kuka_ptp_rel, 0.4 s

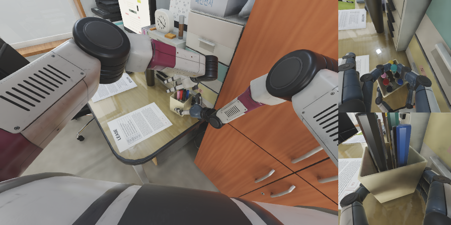R joints 102 1 15 78 -48 45 92, 700 -15 788, 65 64 -39, 70 -71 0, 89, tips 0 -55 145, 23 50 147, 0 52 147, -23 54 147. L joints 106 -6 60 63 66 74 17, 728 5 921, 62 32 -71, 46 -89 0, 7, tips 0 12 144, 23 -89 140, 0 -13 146, -23 -89 140. Torso joints 186. Camera 167 9 1325, 65 8 -75, 12 -99 0

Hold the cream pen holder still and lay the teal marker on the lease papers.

R: GRIP(75.0)
L: PTP_REL {A1 6.87, A2 1.44, A3 3.80, A4 1.59, A5 4.65, A6 3.78, A7 -4.73}
L: GRIP(0.0)
L: SET_index({index_x 0.0, index_y 6.9, index_z 3.6})
L: SET_ring({ring_x 0.0, ring_y 6.9, ring_z 3.6})
